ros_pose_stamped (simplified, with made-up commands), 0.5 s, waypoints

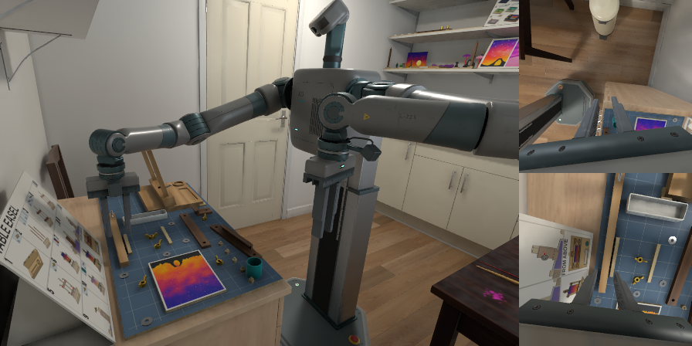R 770 -54 886, -1 0 -100, -100 -1 1, 39. L 394 380 1015, 0 -1 -100, 97 26 0, 30. Base. Camera 827 788 1324, -51 -80 -31, -85 52 5
right_pose: {position: {x: 0.7701, y: -0.0541, z: 0.8862}, orientation: {x: 0.710, y: -0.704, z: -0.002, w: 0.002}}
right_gripper: {position: 0.0393}
left_pose: {position: {x: 0.3942, y: 0.3798, z: 1.0152}, orientation: {x: 0.608, y: 0.794, z: -0.002, w: 0.003}}
left_gripper: {position: 0.0297}
base: {forward: 0.0000, left: 0.0000, turn_left: 0.000}

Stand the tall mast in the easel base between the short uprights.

right_pose: {position: {x: 0.7709, y: -0.0562, z: 0.8302}, orientation: {x: 0.710, y: -0.704, z: -0.001, w: -0.002}}
left_pose: {position: {x: 0.3941, y: 0.3791, z: 1.0156}, orientation: {x: 0.608, y: 0.794, z: -0.001, w: 0.003}}
base: {forward: 0.0001, left: 0.0000, turn_left: 0.000}
